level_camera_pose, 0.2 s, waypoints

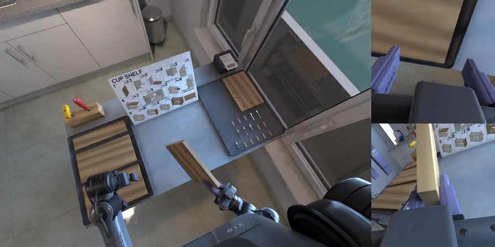R 96 753 -7, -77 0 64, 60 33 73, 20. L -268 750 -17, 0 100 0, 92 0 40, 94. Base. Camera 900, 0 94 33, 100 0 0
R524688248423500564560533573020 L433688246500600500592500540094 B500500500

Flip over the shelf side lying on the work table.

R523690248423499564556547568000 L433687246
